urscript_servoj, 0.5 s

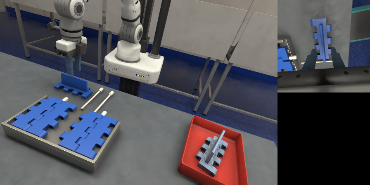R joints 13 17 117 0 46 82, 491 -100 99, -1 0 -100, -100 9 1, 35. Torso joints 493. Camera 1004 236 414, -83 -11 -55, -23 96 16
servoj([0.2268, 0.2971, 2.0495, -0.0010, 0.8006, 1.4342])
rq_move(174)
set_torso([0.493])

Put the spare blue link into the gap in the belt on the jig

servoj([0.2268, 0.3476, 2.0653, -0.0010, 0.7341, 1.4342])
rq_move(204)
